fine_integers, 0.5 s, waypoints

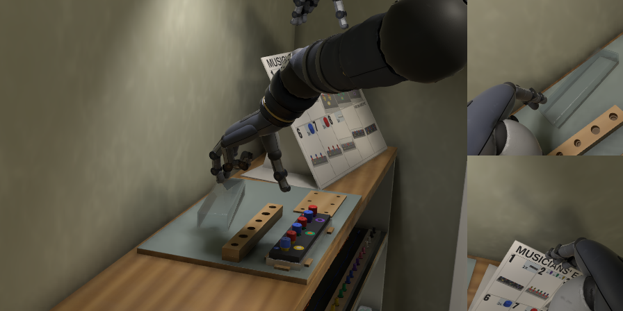R 549 47 344, 0 0 -100, 100 0 0, 96, tips 15 -12 123, 21 106 124, 4 106 125, -13 107 122, -28 104 102. L 427 378 110, 3 -16 -99, -97 -23 0, 96, tips 15 10 124, 24 -103 125, 6 -104 125, -10 -40 66, -21 -39 59. Camera -274 1198 446, 65 -71 -27, -74 -68 3
54939,4651,34442,22205,22207,2,9600,1494,-1195,12309,2112,10563,12424,394,10617,12530,-1255,10667,12163,-2816,10435,10224,42693,37774,11017,23823,-18779,1868,9600,1525,1011,12365,2405,-10326,12513,612,-10379,12549,-993,-4000,6606,-2125,-3891,5949

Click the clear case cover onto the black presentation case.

55029,4642,34430,22213,22211,-4,9600,1493,-1193,12310,2112,10562,12425,393,10616,12531,-1256,10666,12164,-2816,10434,10224,47294,35724,10184,25649,-17086,1006,7511,1508,-328,12442,2394,-9283,12554,609,-8794,12548,-1000,-4011,6568,-2110,-3893,5957
